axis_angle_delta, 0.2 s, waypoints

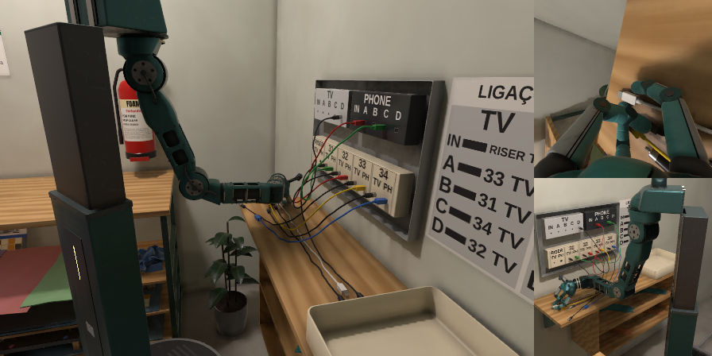R 554 -114 25, 63 38 -68, -59 -35 -73, 35, tips 0 29 107, 20 12 152, -22 13 153. Base. Camera -421 -826 493, 75 60 -30, 63 -78 1

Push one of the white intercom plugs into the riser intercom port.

position: -0.3 0.1 -0.7; rotation: -0.83 -0.18 0.53 0.7; gripper: 3.6; index: -0.8 -0.4 -0.1; middle: -0.4 0.2 0.0
base: 0.0 0.0 0.0
